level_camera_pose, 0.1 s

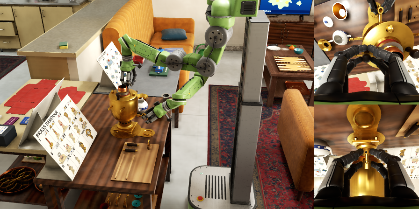R -84 997 1622, -76 61 24, -30 0 -95, 13, tips 19 -14 147, 18 14 147, -18 16 147, -18 -15 146. L -180 818 1721, 1 100 0, -40 0 -91, 0, tips 18 8 143, 18 -5 142, -18 -17 146, -18 18 147. Base. Camera 1111, -1 49 87, 100 2 0
R479749655424561524470500405013t500500500i500500500m500500500r500500500 L455704680501600500460500409000t500500500i500500500m500500500r500500500 B500500500

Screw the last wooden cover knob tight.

Rm500464479r500535480 Lt500499499i500501499m500514495r500487495
